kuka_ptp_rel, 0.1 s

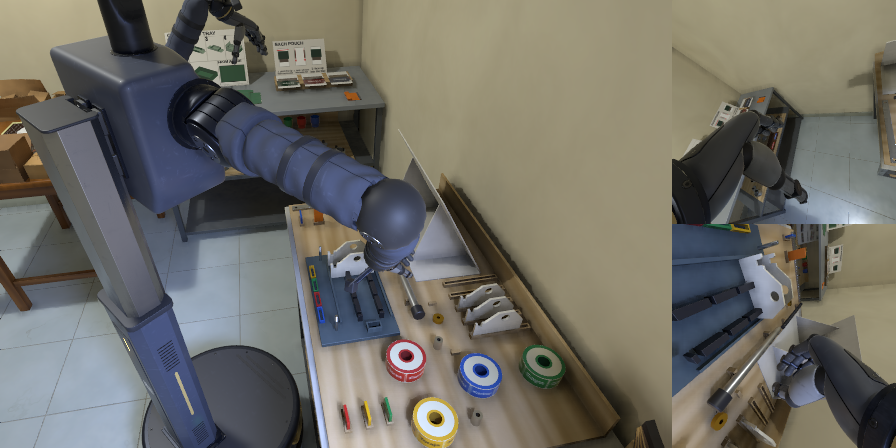R joints 23 88 -81 113 -54 -19 69, 384 -419 135, 53 -37 -76, 50 86 -8, 17, tips 15 30 124, 21 63 125, 4 63 125, -12 63 121, -28 65 110. L joints 52 39 -13 115 46 -115 28, 528 295 481, 0 0 -100, -100 0 0, 96, tips 15 12 123, 21 -106 124, 4 -106 125, -13 -107 122, -28 -104 102. Torso joints 850. Base. Camera -305 -808 891, 58 53 -62, 67 -75 -1

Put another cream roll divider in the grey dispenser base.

R: PTP_REL {A1 -0.03, A2 -0.74, A3 1.12, A4 -3.76, A5 -8.65, A6 2.18, A7 9.14}
R: GRIP(17.5)
